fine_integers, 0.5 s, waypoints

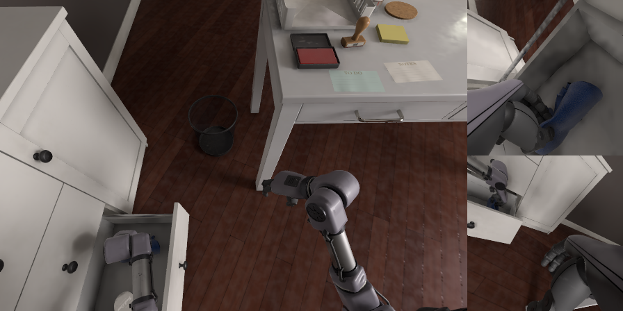R 355 -223 487, 0 0 -100, 76 64 0, 60, tips 15 9 125, 24 84 125, 5 84 125, -11 40 66, -27 37 60. L 411 349 225, -34 39 -86, -91 10 41, 7, tips 16 -37 123, 22 -59 124, 5 -59 125, -12 -43 56, -28 -40 51. Base. Head -20 62. Camera 220 -22 1145, 44 -16 -88, -34 -94 0
35510,-22270,48716,-13226,-28464,23,6031,1549,887,12451,2388,8412,12538,500,8424,12519,-1128,3984,6629,-2696,3727,5991,41132,34903,22494,19144,-23207,-8372,653,1552,-3744,12277,2157,-5943,12441,500,-5851,12465,-1179,-4302,5589,-2770,-3994,5102,0,0,0,-3476,10831

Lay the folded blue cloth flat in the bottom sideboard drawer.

35529,-22288,48722,-13230,-28468,32,6021,1558,887,12455,2383,8465,12541,500,8501,12440,-1127,3962,6661,-2698,3728,6018,37541,36452,19125,19612,-22473,-4447,0,1656,-4580,11997,2166,-5554,12367,500,-5502,12239,-1170,-4309,5590,-2748,-4001,5096,19,-6,-1,-3501,10821
